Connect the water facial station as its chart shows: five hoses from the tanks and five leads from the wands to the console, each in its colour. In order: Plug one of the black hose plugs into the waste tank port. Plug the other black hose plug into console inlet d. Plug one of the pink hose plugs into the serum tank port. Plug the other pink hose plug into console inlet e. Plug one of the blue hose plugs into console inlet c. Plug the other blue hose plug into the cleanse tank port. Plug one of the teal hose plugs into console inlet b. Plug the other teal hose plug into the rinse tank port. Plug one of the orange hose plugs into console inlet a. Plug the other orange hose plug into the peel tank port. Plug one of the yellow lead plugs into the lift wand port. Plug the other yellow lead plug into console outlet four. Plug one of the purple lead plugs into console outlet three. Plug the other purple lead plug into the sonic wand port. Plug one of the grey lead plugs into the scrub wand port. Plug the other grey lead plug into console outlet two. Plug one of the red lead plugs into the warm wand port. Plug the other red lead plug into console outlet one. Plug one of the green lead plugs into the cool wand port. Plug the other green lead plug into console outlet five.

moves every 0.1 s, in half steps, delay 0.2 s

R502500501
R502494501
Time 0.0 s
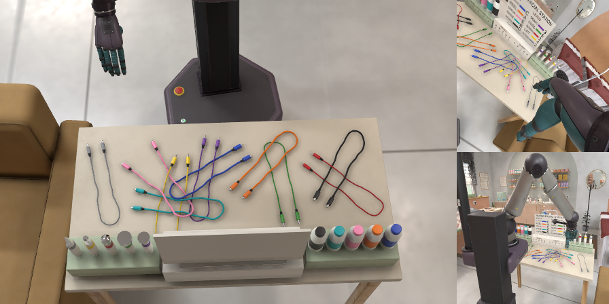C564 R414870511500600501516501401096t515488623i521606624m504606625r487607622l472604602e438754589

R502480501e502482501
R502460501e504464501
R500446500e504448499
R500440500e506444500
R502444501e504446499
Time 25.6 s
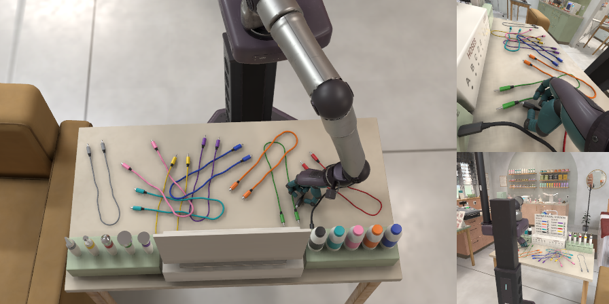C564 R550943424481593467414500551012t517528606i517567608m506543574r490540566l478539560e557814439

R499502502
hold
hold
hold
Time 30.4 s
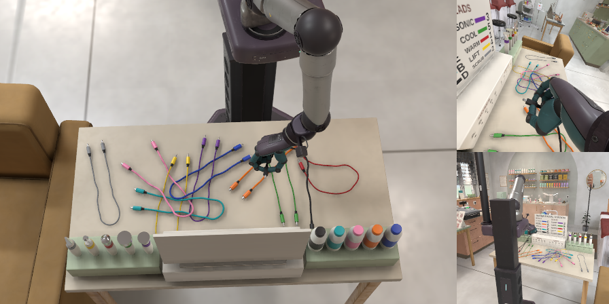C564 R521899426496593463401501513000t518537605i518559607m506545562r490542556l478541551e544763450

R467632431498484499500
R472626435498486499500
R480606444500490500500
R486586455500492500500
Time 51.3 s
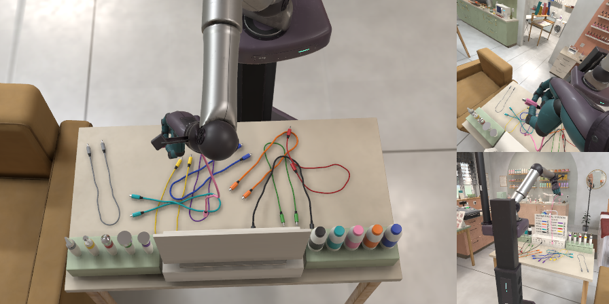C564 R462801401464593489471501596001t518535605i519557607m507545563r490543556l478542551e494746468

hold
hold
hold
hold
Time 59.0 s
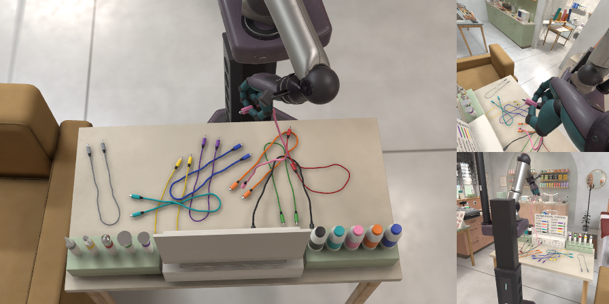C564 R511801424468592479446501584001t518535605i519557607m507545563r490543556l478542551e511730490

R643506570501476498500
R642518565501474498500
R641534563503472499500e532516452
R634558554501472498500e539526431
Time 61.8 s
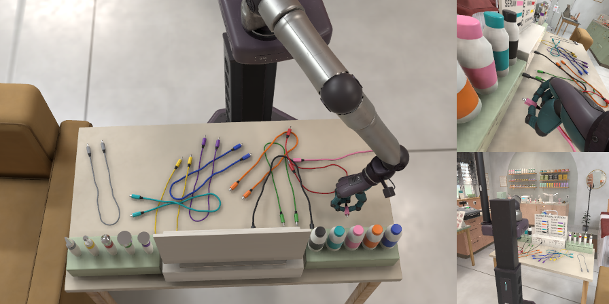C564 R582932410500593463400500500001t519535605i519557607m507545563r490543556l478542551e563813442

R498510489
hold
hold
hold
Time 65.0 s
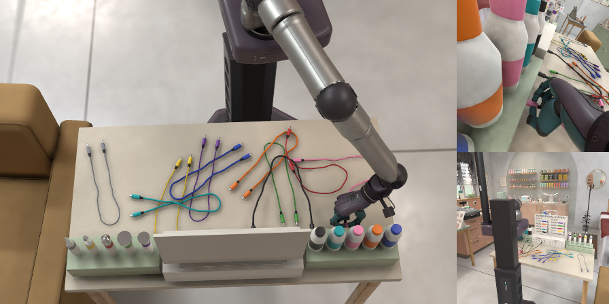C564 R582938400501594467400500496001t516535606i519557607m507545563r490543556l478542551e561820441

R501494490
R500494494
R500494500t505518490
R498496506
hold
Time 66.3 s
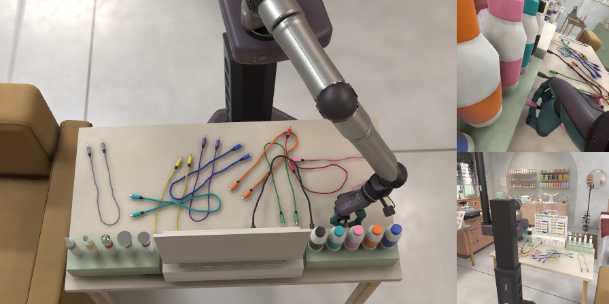C564 R582937401502594466400500496003t517534607i518558608m507545563r490543556l478542551e561819441

Rt500493500i499508500m500499507r500500504l501497503
Rt500498500i499505500m500498507r500499504l501498505
Ri499501500m500500506r500499503
R499488504m500500505r500497504
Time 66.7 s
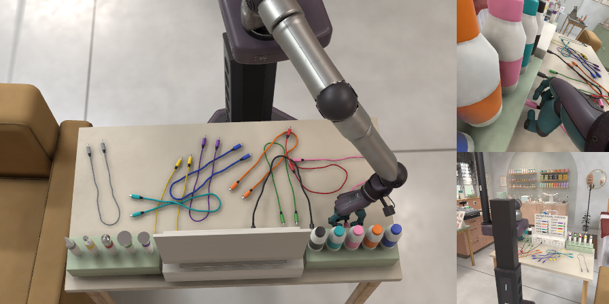C564 R582937401502594466400500496014t517526606i518566608m507544568r490543559l478539553e561819441

R497470508r500498505l500501503
R496452522501502498500r500499503
R495440545500504500500r500500502l500500502
R488440570500516500500
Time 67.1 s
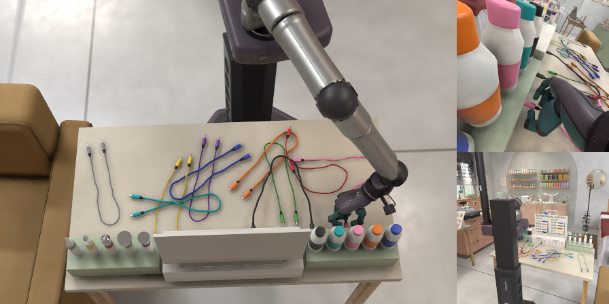C564 R582935401502594466400500496013t517528607i517567608m507543574r490540565l478540557e561818441

R476450587500538500500l500500501
R467462594498556499500l501500501
R461472592497566501500
R460480590499570502500
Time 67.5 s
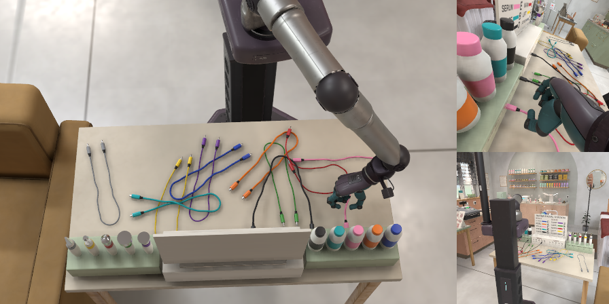C564 R580925413498594466400501509012t517528607i517567608m507543574r490540566l478540559e559807440

R460488588499572502500
R460498588499572502500l500499500
R460506588499572502500
R460514588500572500500
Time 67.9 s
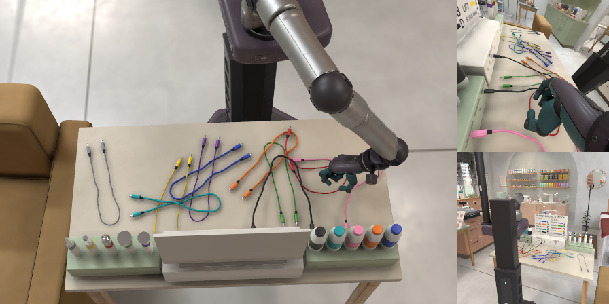C564 R573922428484593468412501548012t517528607i517567608m507543574r490540566l479540559e556805439

R461520586500572500500
R461524586500570500500
R461530586499570502500e450522485
R462534584499568502500e448522486
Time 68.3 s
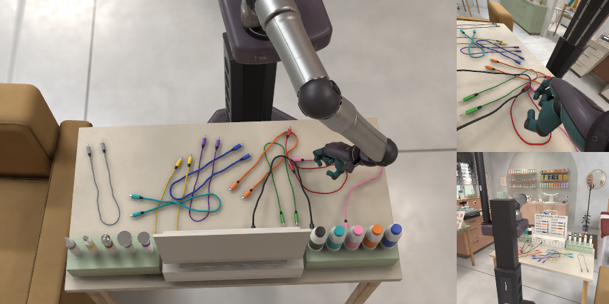C564 R566925443471593477440501580012t517528607i517567608m507543574r490540566l479539559e549807436

R464536578502566501500e446528485
R469530563502556501500e447522488
R476524549502542501500e458518492
R485514531500526500500e468512495
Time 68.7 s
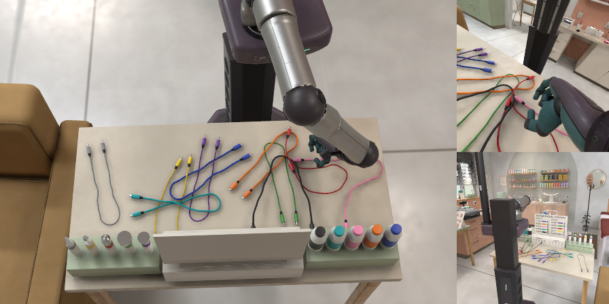C564 R560931458464593490476501597012t517528607i517567608m507543574r490540566l479539559e540811433

R492506516e480506497
Re490502499
R497500503500502500500
hold
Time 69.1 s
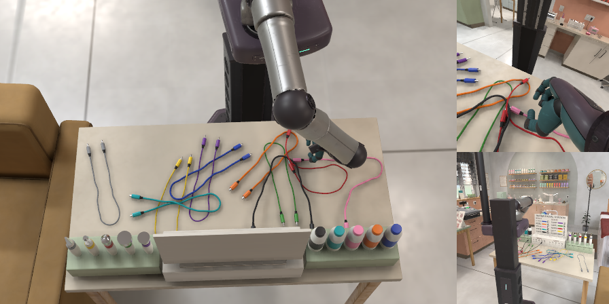C564 R557933463462593496491501600012t517528607i517567608m507543574r490540566l479539559e534813432

hold
R489506496500502494500
R479516493500504487500
R465530485501506479500
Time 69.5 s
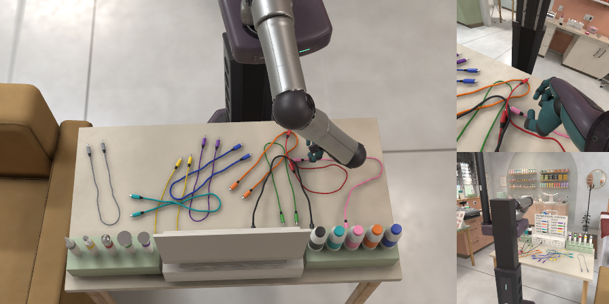C564 R557933463462593496491500600012t517528607i517567608m507543574r490540566l479539559e534814432

R457538483502506475500
R463544485501506479500
R474546491501504485500
R489540496
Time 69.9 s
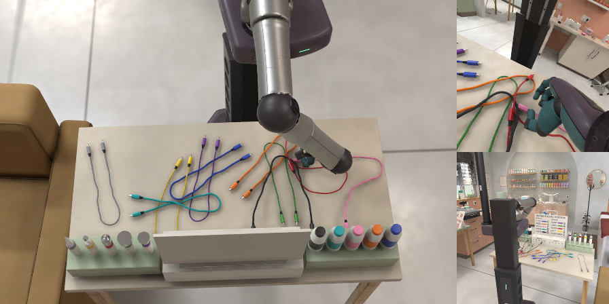C564 R552939460473596498495500600012t517528607i517567608m507543574r490540566l479539559e525816431

R494530498
R497516501
hold
Rt501500500
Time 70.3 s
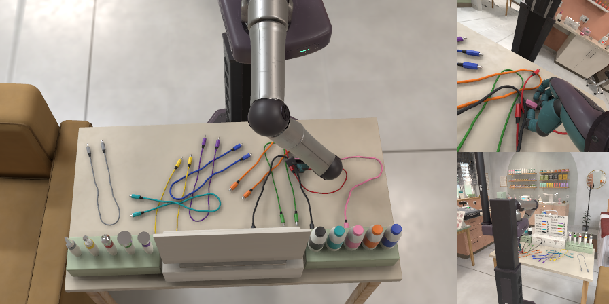C564 R550945460477597499496500600012t517528607i517567608m507543574r490540566l479539559e520821432

hold
hold
hold
hold
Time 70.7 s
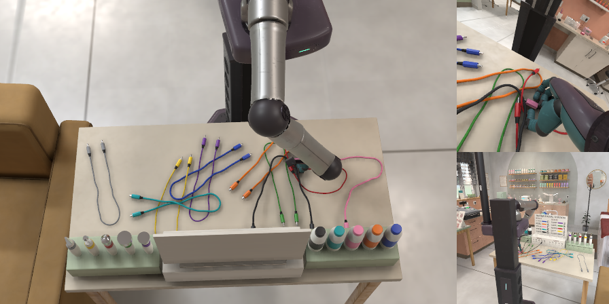C564 R550946460477597499496500600012t517528607i517567608m507543574r490540566l479539559e520822432

Rt500505500i500495500
hold
Ri501495500
Ri501495500
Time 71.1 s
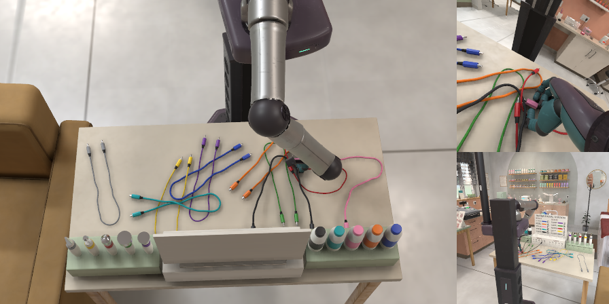C564 R550946460477597499496500600009t518530607i518564608m507543574r490540566l479539559e520822432

Ri501495500
Rt500502500i500495500
Rt500500499i500499500
R499502502t501508496i502492496m500500499r500501499l500501499
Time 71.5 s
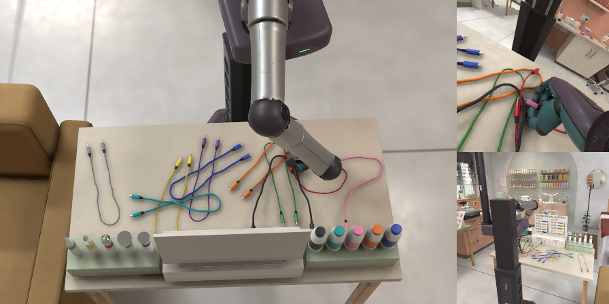C564 R550946460477597499496500600004t518532607i519558608m507543574r490540566l479539559e520822432

Rt502516491i503485490m500500497r500500497l500500498
Rt503521487i504481486l501500497
Rt502521488i503481487m500500497r500500497l501501497
R497500501m500500497r500500497l501501497
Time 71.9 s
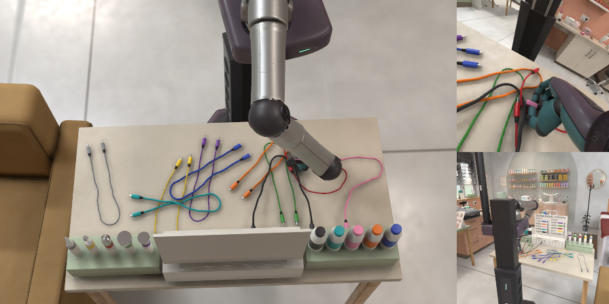C564 R550946460477597499496500600001t518534605i520556607m507544572r490540564l479539558e520822432

Rm500500497r500500497
R497502501i504480487m500500497r500500497l500500498
hold
Rm500500497r500501497l500500498
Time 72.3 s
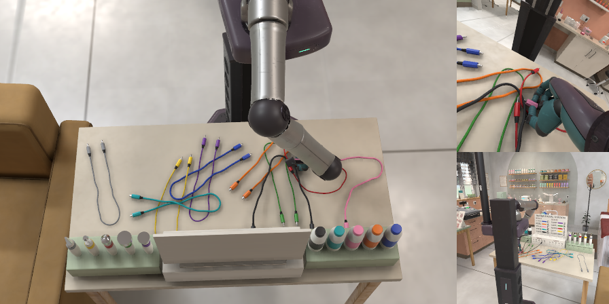C564 R550946459477597499496500600000t518535605i519557608m507544568r490540560l479540554e520822432

hold
Rm500500497l500501498
R499502502m500501498r499501499
hold
hold
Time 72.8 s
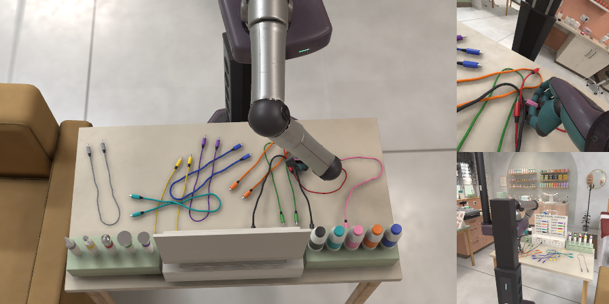C564 R550946459477597499496500600000t518535605i519557608m507544564r491541557l479541551e520822432

R513492500r500502499l500501500
R522478499
R515448488498496499500
R495422473497490501500
R472414448495470502500
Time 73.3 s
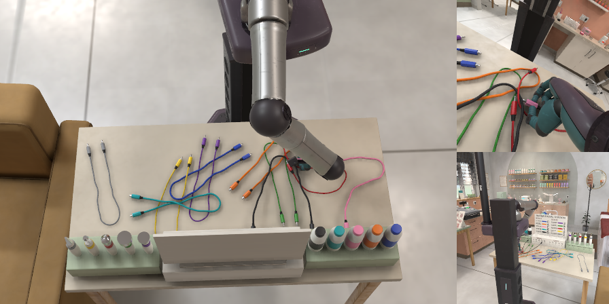C564 R552944459477597499496500600001t517535606i519557608m507545563r490543556l478542551e521821432

R456422427492452504500
R449432416490438505500
R446440413488434504500
R443450414488432504500
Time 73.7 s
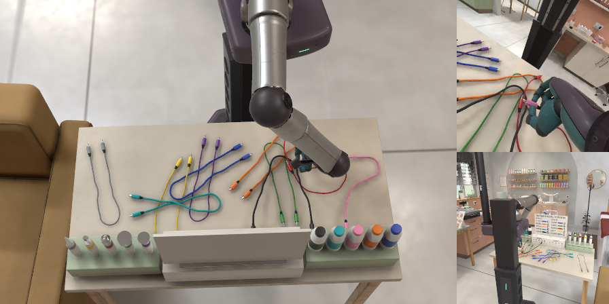C564 R548930449478597491477504597001t517535606i519557608m507545563r490543556l478542551e520809431

R441460415487432502500
R435472420487432502500
R429484424487432500500
R419498429488432498500
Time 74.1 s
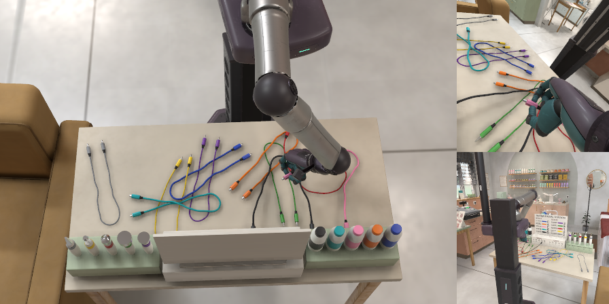C564 R539922434483596476441510580001t517535606i519557608m507545563r490543556l478542551e522797432

R413510433489432496500
R406522437487432495500
R400532441487432493500
R399540443490434492500
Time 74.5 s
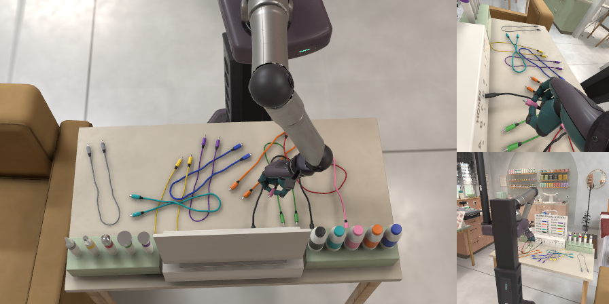C564 R525922421497594465414515549001t517535606i519557608m507545563r490543556l478542551e520791434

R404546447492438493500
R423550449494450494500
R444550455496464494500
R467548461497478497500
